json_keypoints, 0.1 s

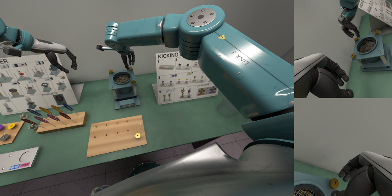R 668 -91 186, 0 -1 -100, 83 -56 1, 34, tips 15 22 124, 21 71 125, 4 71 125. L 634 189 253, 0 0 -100, -59 80 0, 19, tips 15 -30 125, 21 -64 126, 4 -64 125. Base. Head -19 53. Camera 156 -24 531, 57 -20 -80, -33 -95 0
{"right": {"points": [667.6, -89.0, 306.3, 645.8, -75.5, 186.1, 690.3, -105.6, 186.6], "thumb": [15.2, 22.5, 124.2], "index": [20.7, 71.3, 125.3], "middle": [4.3, 71.0, 125.0]}, "left": {"points": [634.1, 189.3, 372.8, 622.5, 205.2, 252.8, 645.8, 173.5, 252.8], "thumb": [15.0, -29.8, 124.5], "index": [21.2, -64.3, 125.8], "middle": [3.7, -64.1, 125.1]}, "base": [0.0, 0.0, 0.000], "head": [-0.331, 0.921]}

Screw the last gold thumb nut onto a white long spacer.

{"right": {"points": [648.5, -85.7, 306.3, 624.1, -74.7, 186.0, 674.1, -99.7, 186.6], "thumb": [15.3, 21.2, 124.2], "index": [20.7, 72.4, 125.2], "middle": [4.3, 72.2, 124.8]}, "left": {"points": [633.9, 189.4, 372.7, 622.4, 205.1, 252.7, 645.8, 173.3, 252.8], "thumb": [15.0, -29.9, 124.5], "index": [21.2, -64.7, 125.8]}, "base": [0.0, -0.1, 0.000], "head": [-0.329, 0.921]}
